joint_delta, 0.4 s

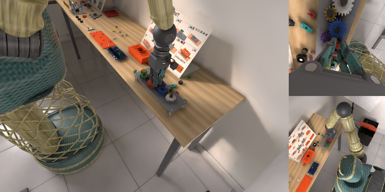R joints 155 14 -21 132 -11 -20 78, 499 -422 96, -1 0 -100, -100 4 1, 15. Torso joints 563. Base. Camera 128 -789 568, 42 50 -75, 81 -58 7

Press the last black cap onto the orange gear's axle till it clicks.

R485504502498501513499485 B500500500
